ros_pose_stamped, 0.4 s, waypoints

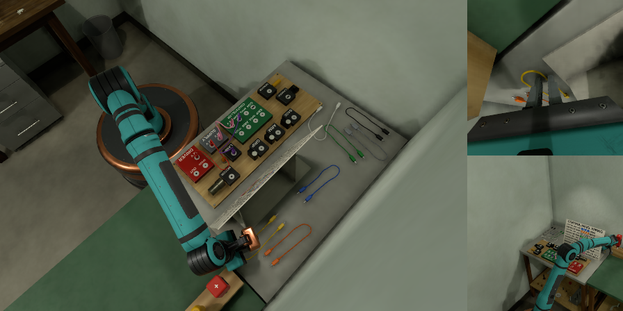R 923 74 4, 5 51 -86, -98 17 5, 12. Camera 1059 23 1019, -39 18 -90, 55 84 -7
pose: {position: {x: 0.9226, y: 0.0740, z: 0.0038}, orientation: {x: -0.617, y: 0.742, z: 0.186, w: 0.187}}
gripper: {position: 0.0122}

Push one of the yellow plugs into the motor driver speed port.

pose: {position: {x: 0.9227, y: 0.0740, z: 0.0056}, orientation: {x: -0.617, y: 0.742, z: 0.187, w: 0.186}}
gripper: {position: 0.0002}
